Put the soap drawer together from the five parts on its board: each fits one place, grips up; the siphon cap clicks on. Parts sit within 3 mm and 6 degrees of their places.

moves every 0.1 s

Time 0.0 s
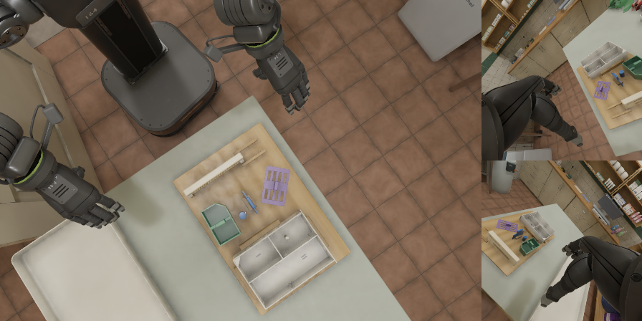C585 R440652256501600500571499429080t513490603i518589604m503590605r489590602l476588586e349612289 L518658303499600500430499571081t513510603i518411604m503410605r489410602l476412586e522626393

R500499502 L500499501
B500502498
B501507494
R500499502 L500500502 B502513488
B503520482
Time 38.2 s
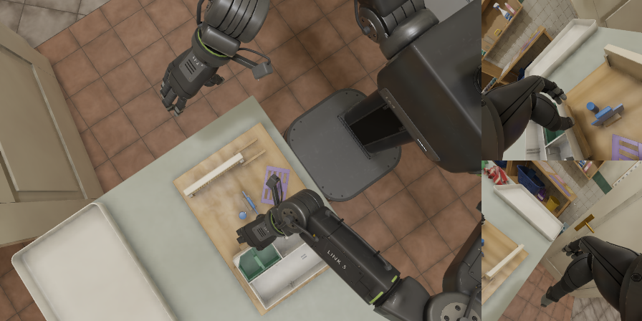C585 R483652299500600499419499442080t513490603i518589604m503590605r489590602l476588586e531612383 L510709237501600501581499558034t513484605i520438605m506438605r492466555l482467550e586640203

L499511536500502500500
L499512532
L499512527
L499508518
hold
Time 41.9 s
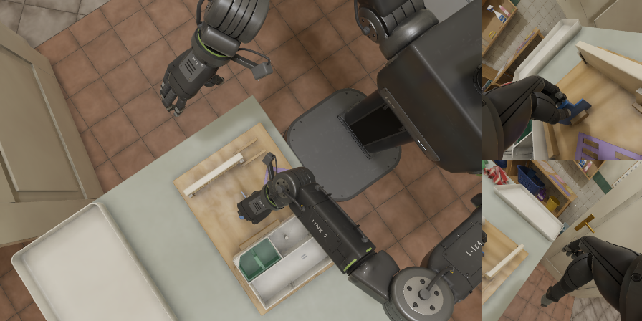C585 R483652299500600499419499442080t513490603i518589604m503590605r489590602l476588586e531612383 L508722249500600501583499556004t513469604i520452605m505453605r492466553l482467548e577647211

Lt501488496r500500498l501499498
Lr500500498
Lr500500498l500500498
hold
Lr500500498l500500498
hold
L502496500
L502490500r500499498l500499498
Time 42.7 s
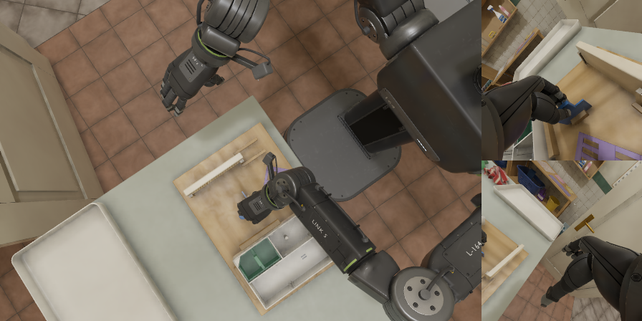C585 R483652299500600499419499442080t513490603i518589604m503590605r489590602l476588586e531612383 L509721249500600501583499556004t513469604i520452605m506453605r492466549l482466544e577647211

L502484500
L501478500
L501473499
L502468497
L503466495r500499499e510480495
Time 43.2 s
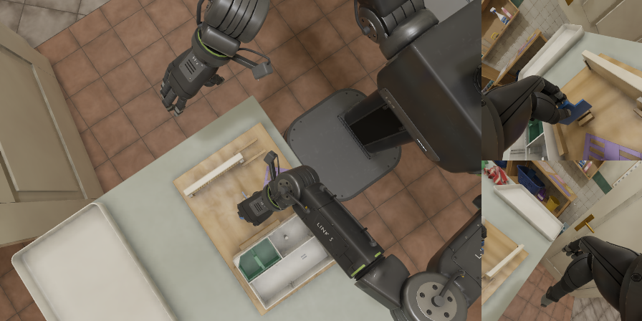C585 R483652299500600499419499442080t513490603i518589604m503590605r489590602l476588586e531612383 L509712248500600501583500556004t513469604i520452605m506453605r492465547l482465543e579643210

L505468492e512481493
L507474488e513480493
L509483484e514480493
L511490480e516482491
L514494475e519487487
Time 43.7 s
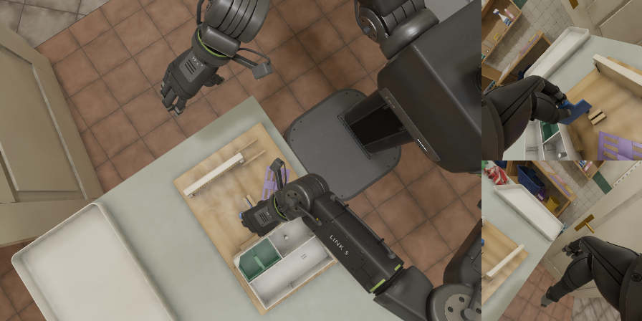C585 R483652299500600499419499442080t513490603i518589604m503590605r489590602l476588586e531612383 L511704243500600501583500556004t513469604i520452605m506453605r492464547l482465543e584635207

L516496470500501500500e523492482
L519497465
L520498462
L521498460
L522498460
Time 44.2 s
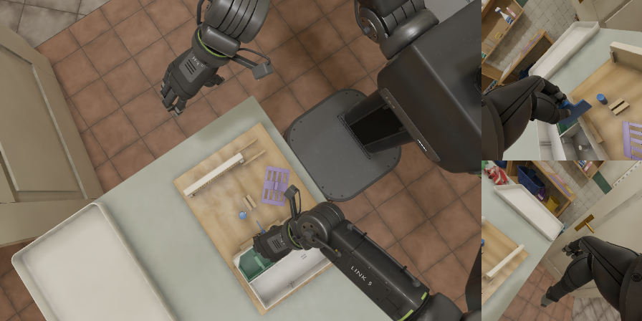C585 R483652299500600499419499442080t513490603i518589604m503590605r489590602l476588586e531612383 L518703229500600501583500555004t513469604i520452605m506453605r492464547l482465543e595633199

L521498460
L521498461
L519499462
L518499465
L516500468
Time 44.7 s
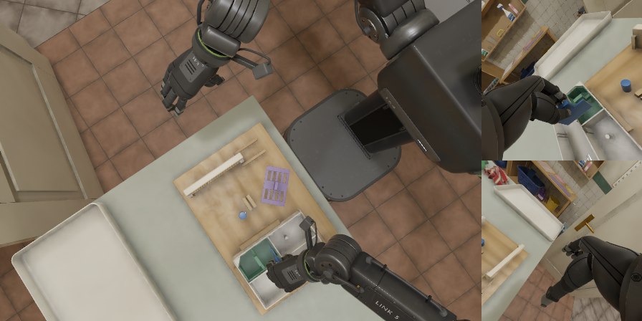C585 R483652299500600499419499442080t513490603i518589604m503590605r489590602l476588586e531612383 L526703213500600501583499555004t513469604i520452605m506453605r492464547l482465543e608635190

L515502471
L514506475
L512509478
L511511481
L509510485
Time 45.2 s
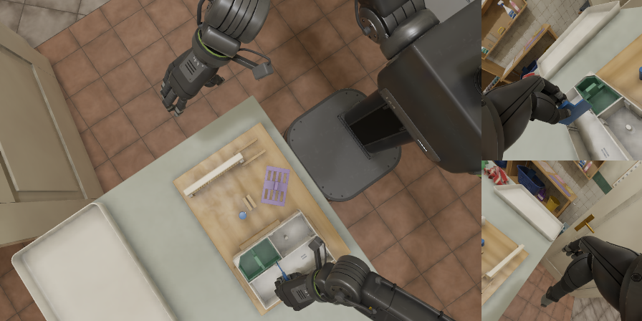C585 R483652299500600499419499442080t513490603i518589604m503590605r489590602l476588586e531612383 L530706204500600501583499555004t513469604i520452605m506453605r492464547l482465543e616638186

hold
hold
hold
hold
L501501500
L501502500499499501500
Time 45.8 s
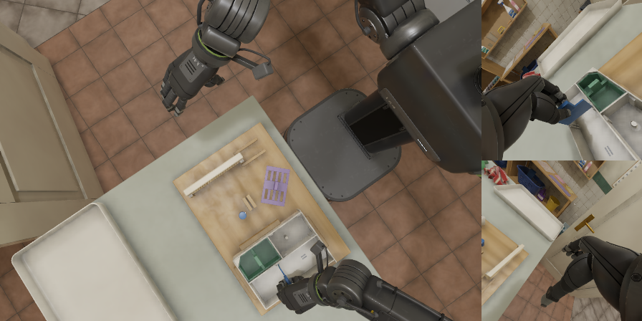C585 R483652299500600499419499442080t513490603i518589604m503590605r489590602l476588586e531612383 L531707202500600501583499555004t513469604i520452605m506453605r492464547l482465543e618639185

L501503499498499501500
L502503499498499501500
L502503499498499501500
L502503499
Lt502488496
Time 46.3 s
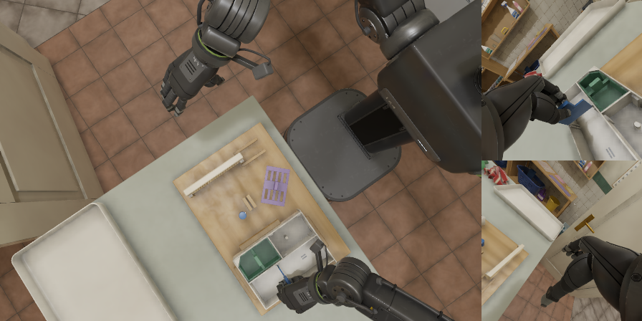C585 R483652299500600499419499442080t513490603i518589604m503590605r489590602l476588586e531612383 L531709202499600498582502557004t513469604i520452605m506453605r492464547l482465543e618640185

L501501500
hold
hold
L501499501499499500500
L500499502
hold
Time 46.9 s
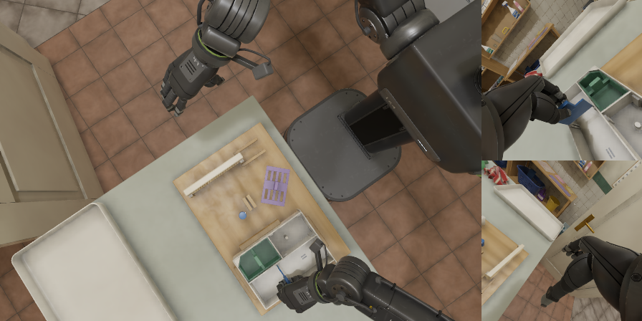C585 R483652299500600499419499442080t513490603i518589604m503590605r489590602l476588586e531612383 L531709202499600498582502557004t513469604i520452605m506453605r492464547l482465543e617640185

L501500502
hold
L502501500
hold
L501502500
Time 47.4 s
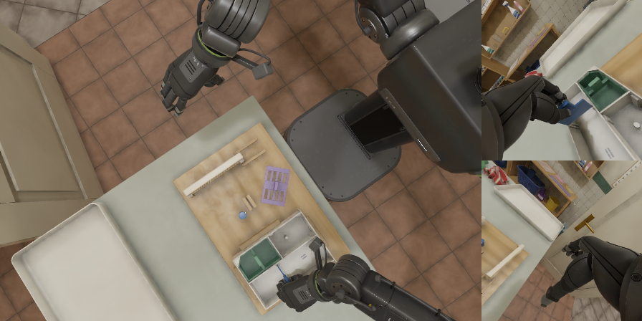C585 R483652299500600499419499442080t513490603i518589604m503590605r489590602l476588586e531612383 L531709202499600497582502557004t513469604i520452605m506453605r492464547l482465543e617641185

L501502500e496498502
L501503500
L501502500
L501502500
L501502500
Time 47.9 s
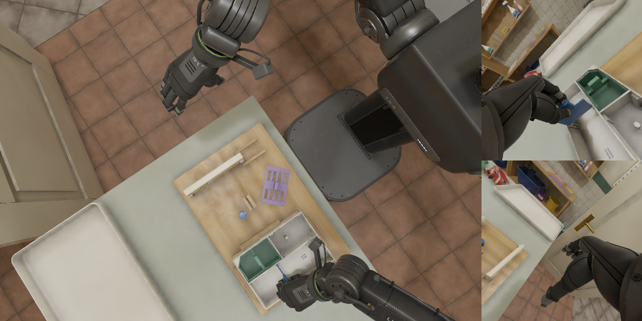C585 R483652299500600499419499442080t513490603i518589604m503590605r489590602l476588586e531612383 L531710202499600497582502557004t513469604i520452605m506453605r492464547l482465543e616640186

hold
hold
hold
hold
L501501501499500500500
L501504501
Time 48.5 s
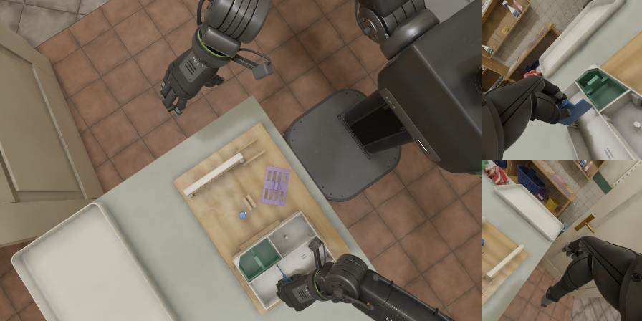C585 R483652299500600499419499442080t513490603i518589604m503590605r489590602l476588586e531612383 L531711202499600497582502557004t513469604i520452605m506453605r492464547l482465543e616640186

L501507501
L501508501
L501509501
L502510500
L502511500
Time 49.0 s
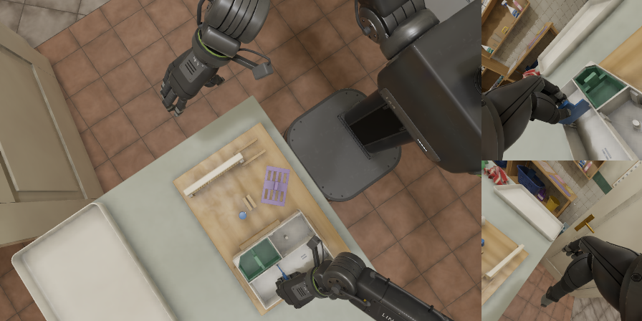C585 R483652299500600499419499442080t513490603i518589604m503590605r489590602l476588586e531612383 L531715202499600497582503557004t513469604i520452605m506453605r492464547l482465543e615642185

L502511500
L502511500
L501512500
L501511501
L501511501
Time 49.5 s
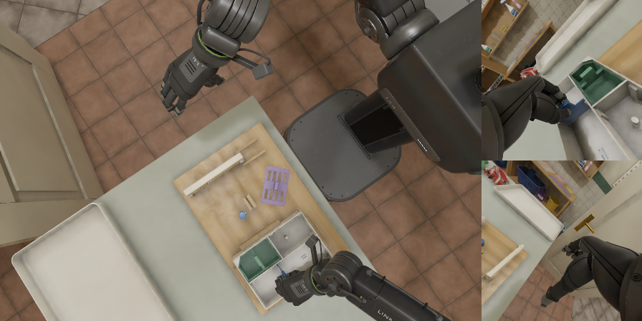C585 R483652299500600499419499442080t513490603i518589604m503590605r489590602l476588586e531612383 L531719202499600497582503557004t513469604i520452605m506453605r492464547l482465543e614645185

L501509501
L500508500
hold
hold
hold
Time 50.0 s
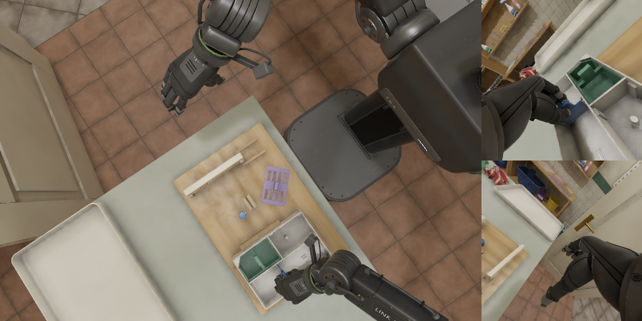C585 R483652299500600499419499442080t513490603i518589604m503590605r489590602l476588586e531612383 L531721202499600497582503557003t513469604i520453605m506453605r492464547l482465543e613647185

hold
L501503500t501494498i499503499m499503499
Lt501500500i500500501m500501500
Lt500501500i500499500m500499500
L501503500t500501500i500498500m500498500
Lt500502500i500497499m500497500
